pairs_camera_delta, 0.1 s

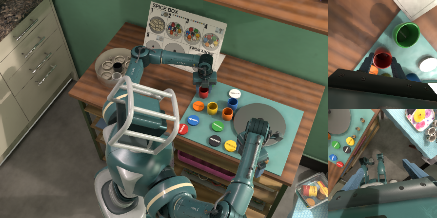R 298 183 1348, 4 58 81, 43 72 -54, 110. L 198 -92 1900, 4 58 81, 100 -2 -3, 48. Base. Camera 2348, -4 -58 -81

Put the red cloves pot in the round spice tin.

L: position x=+0 y=-5 z=-7 grip=-10
